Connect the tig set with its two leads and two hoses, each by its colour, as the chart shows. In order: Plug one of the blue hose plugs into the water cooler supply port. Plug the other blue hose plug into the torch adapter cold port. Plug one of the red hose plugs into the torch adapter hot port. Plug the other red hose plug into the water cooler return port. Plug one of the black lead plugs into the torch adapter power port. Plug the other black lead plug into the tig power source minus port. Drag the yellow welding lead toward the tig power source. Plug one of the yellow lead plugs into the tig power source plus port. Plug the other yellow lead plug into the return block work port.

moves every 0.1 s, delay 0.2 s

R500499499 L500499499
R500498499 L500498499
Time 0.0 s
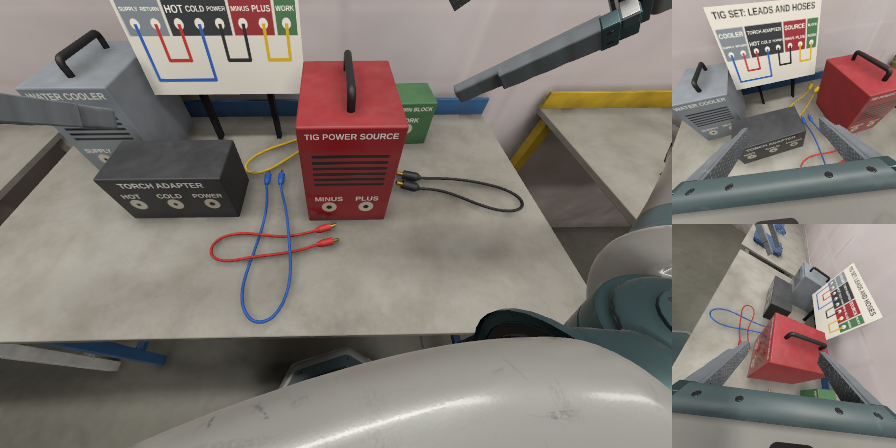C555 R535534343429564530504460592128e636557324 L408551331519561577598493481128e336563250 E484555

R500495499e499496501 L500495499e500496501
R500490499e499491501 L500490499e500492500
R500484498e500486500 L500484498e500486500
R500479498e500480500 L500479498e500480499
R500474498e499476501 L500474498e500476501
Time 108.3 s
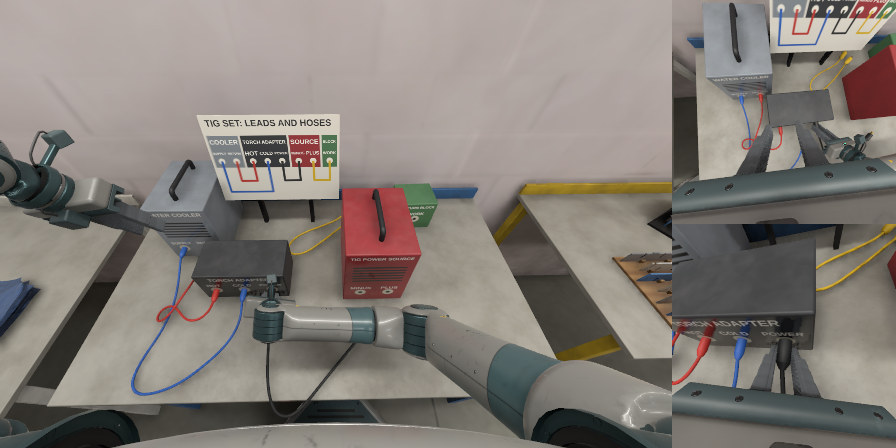C550 R446695338476578557596529500025e547643294 L395611341516592535598482502043e333559251 E500550

hold
R502499497500501500516
hold
hold
hold
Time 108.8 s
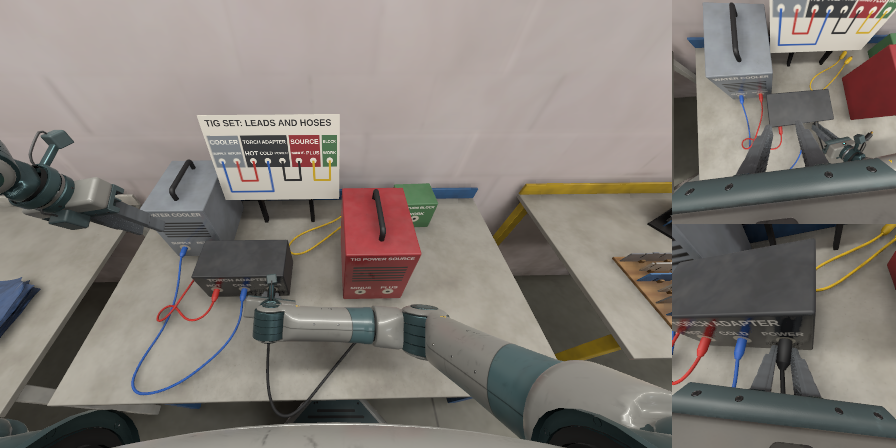C550 R446695338476578557596529500039e547643294 L395611341516592535598482502043e333560251 E500550

R500491495
R500476489
R500457483502498502500
R499443482504496505500
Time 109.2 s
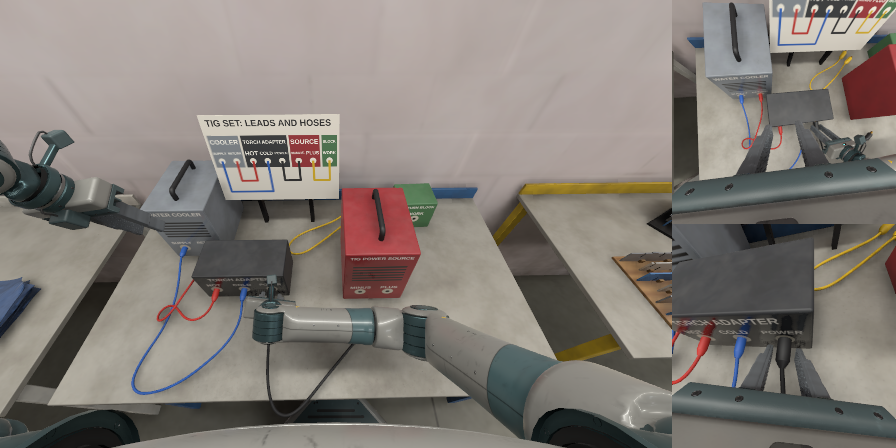C550 R446694337476578557596529499041e547643294 L395611341516592535598482502043e333560251 E500550

R499434484507493509500
R497428487509491513500
R496425490510489516500
R495422491510488519500
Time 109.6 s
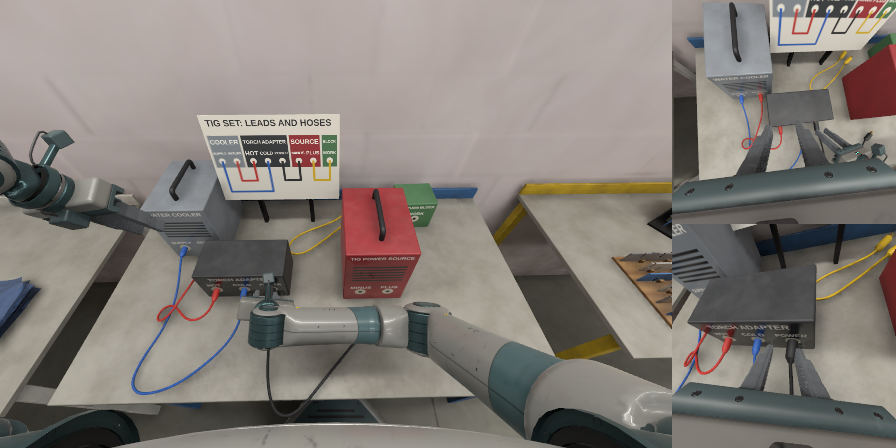C550 R445676332468574560593535506041e551642297 L395611341516592535598482502043e333560251 E500550

R496422491509489520500
R496421490508489521500
R496420490507490521500
R496420490506490521500
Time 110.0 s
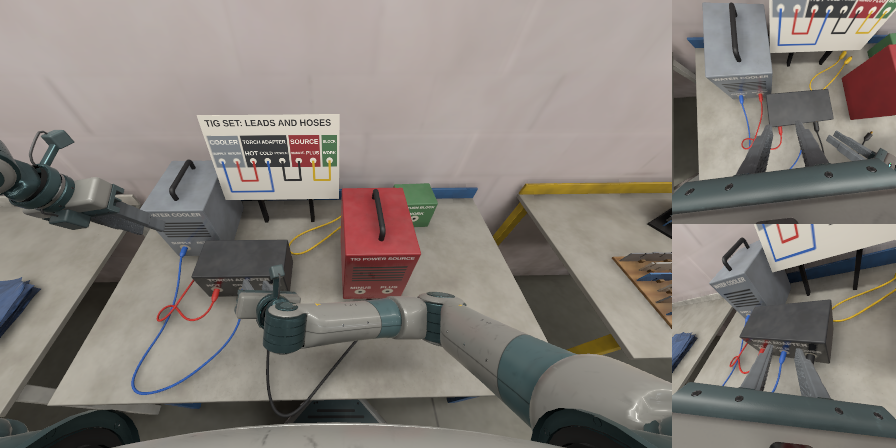C550 R443651329447559561583552522041e559639302 L395611341516592535598482502043e332560251 E500550

R496424490504491520500
R498432490503492518500
R499448492501494514500
R500468495
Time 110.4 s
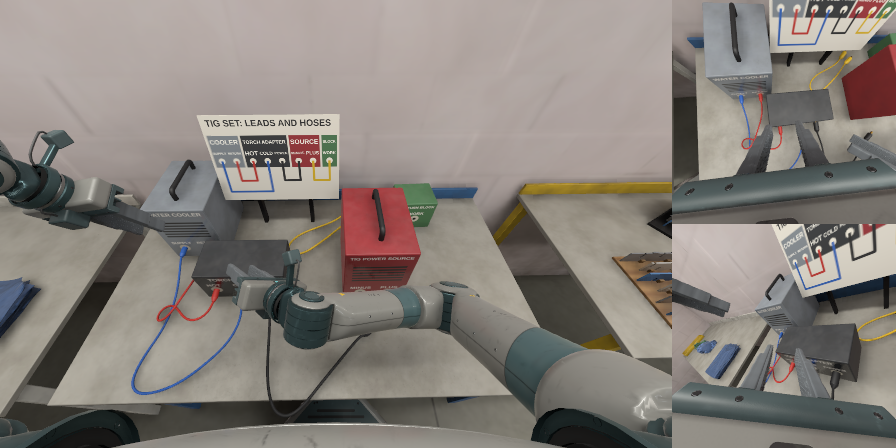C550 R441623326428539557564569534041e564635306 L395611341516592535598482502043e332559251 E500550

hold
hold
hold
hold
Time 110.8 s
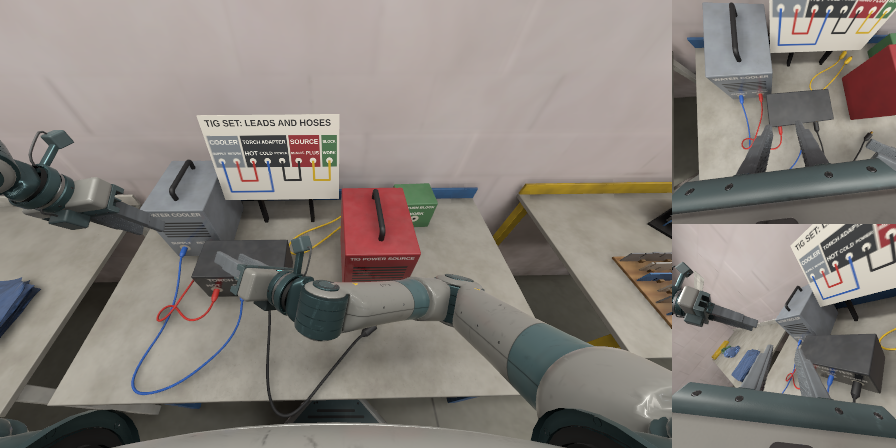C550 R441616325423534555558573536041e564633308 L395611341516592535598482502043e332559251 E500550

hold
hold
hold
R502499498
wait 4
R500502497499500500500
R498508493497500499500e498498502
R496518487492499498500e496495506
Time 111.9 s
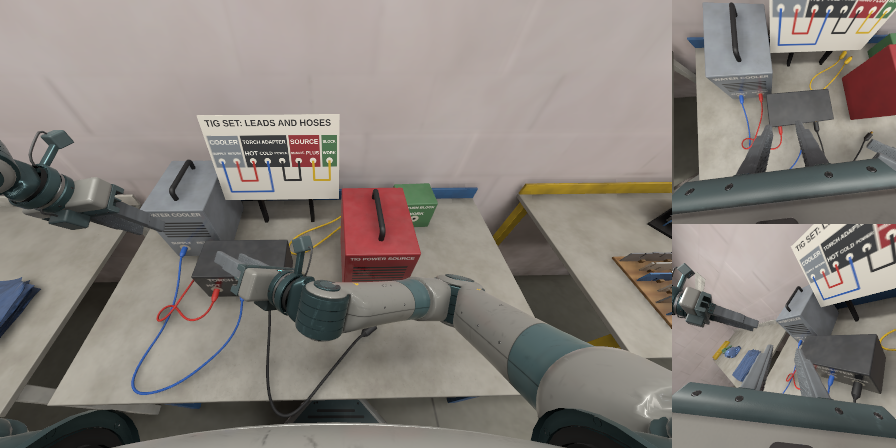C550 R441616325423534555558573536041e565634308 L395611341516592535598482502043e332559251 E500550

R494529480488498496500e495491510
R494542472483498493500e492487515
R497553466479499491500e490483518
R503564461475502487500e488480521
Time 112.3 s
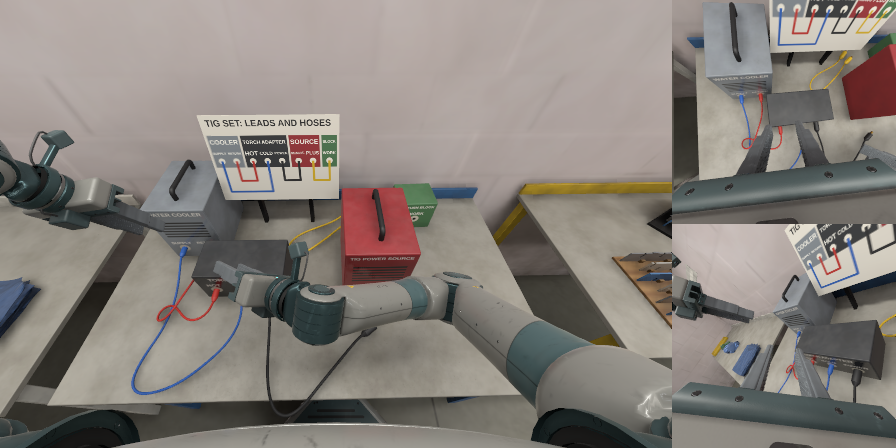C550 R439624319424543549560575528041e563632310 L395611341516592535598482502043e332559251 E500550

R512574460473505483500e487476524
R524581460472508479500e486473525
R539585463473512476500e486470527
R554584469476516473500e486467527
